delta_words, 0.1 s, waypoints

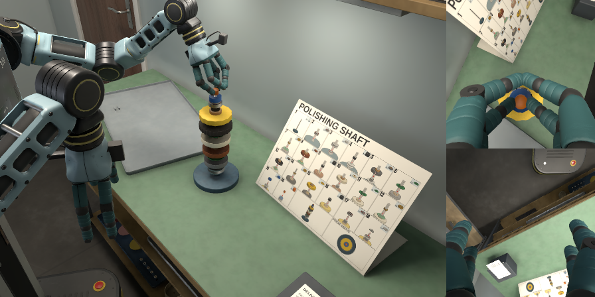R -208 459 451, 0 100 0, -20 0 98, 112, tips 19 -66 131, 19 66 131, -19 66 131, -19 -66 131. L -10 474 910, 44 86 -25, -49 0 -87, 0, tips 19 7 127, 19 -3 127, -19 -13 131, -19 14 131. Base. Camera 812, 0 60 80, 100 0 0

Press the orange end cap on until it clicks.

R right 0 tipaway 0 L up 3 tipaway 0t500480488i500529477m500541470r500459470 B500500500
